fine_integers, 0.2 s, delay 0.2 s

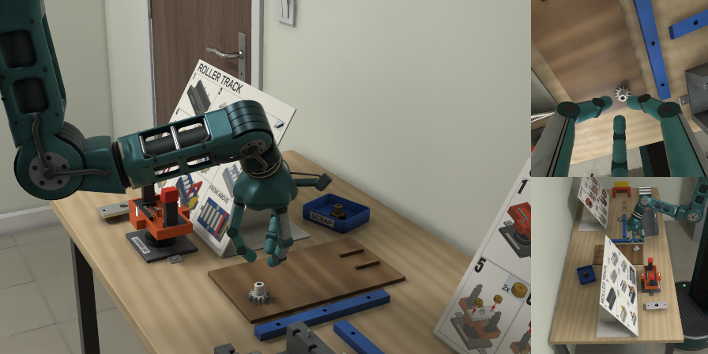R 369 -187 91, 1 1 -100, -98 -21 -2, 25, tips 0 -21 153, 18 10 152, -18 10 152. Base. Camera -471 -778 646, 76 53 -38, 58 -82 1
36881,-18740,9067,-24264,19705,-77,2492,0,-2077,15262,1810,1045,15227,-1784,1030,15233,0,0,0

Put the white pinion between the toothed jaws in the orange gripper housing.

35889,-18576,7007,-24318,19824,-19,2511,0,-2085,15261,1826,1039,15223,-1775,1067,15229,0,0,-3
